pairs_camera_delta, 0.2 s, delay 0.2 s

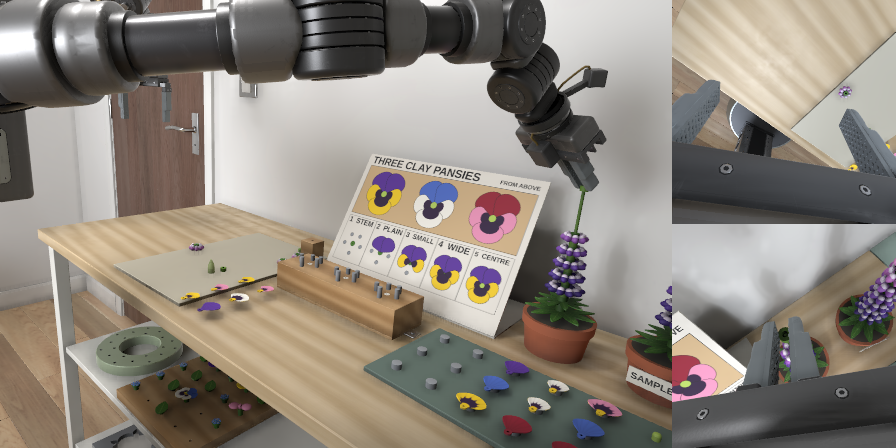R 383 -67 745, 63 63 46, 38 26 -89, 11. L -485 -276 1227, -6 96 26, 96 13 -23, 110. Base. Camera 399, 6 -96 -26

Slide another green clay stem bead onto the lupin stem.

R: position x=-3 y=+48 z=+12 grip=-3 | L: position x=+0 y=+0 z=+0
